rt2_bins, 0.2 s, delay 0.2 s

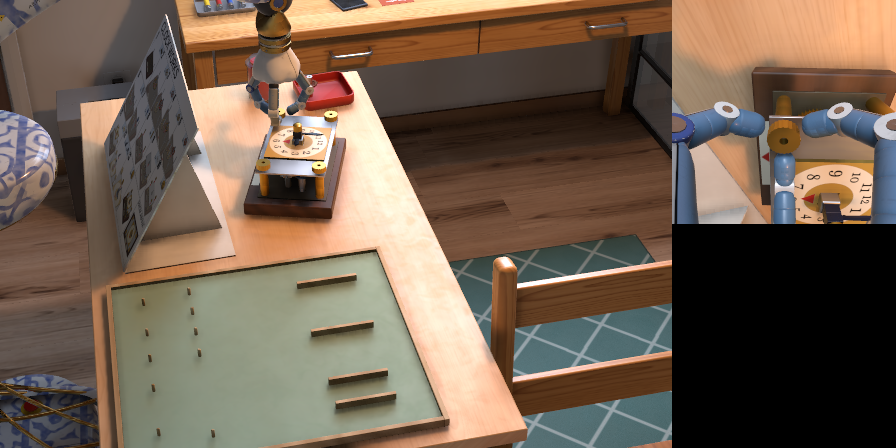R 641 163 86, 0 0 -100, 69 -72 0, 33, tips 0 -25 133, 21 12 133, -20 12 132. Base. Camera 419 -1661 1183, 14 79 -59, 98 -19 -2

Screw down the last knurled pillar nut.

0 128 128 129 128 128 219 196 128 128 128 128 128 128 128 128 128 128 128 128
